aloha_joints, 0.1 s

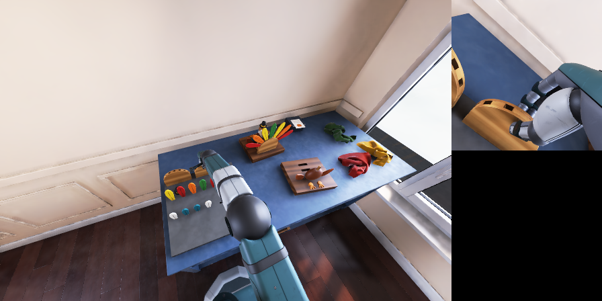R joints -92 65 59 18 4, 12 757 130, -4 2 -100, 1 100 2, 12, tips 15 32 125, 21 59 125, 4 59 125. Torso joints 667. Base. Head 70 50. Camera -34 246 855, 22 60 -77, 94 -34 0
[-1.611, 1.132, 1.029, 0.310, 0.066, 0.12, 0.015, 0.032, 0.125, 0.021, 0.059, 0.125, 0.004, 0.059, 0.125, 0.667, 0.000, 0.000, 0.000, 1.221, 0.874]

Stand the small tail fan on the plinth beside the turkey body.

[-1.611, 1.130, 1.029, 0.312, 0.066, 0.00, 0.017, 0.051, 0.119, 0.021, 0.049, 0.122, 0.004, 0.056, 0.123, 0.667, 0.000, 0.000, 0.000, 1.221, 0.874]
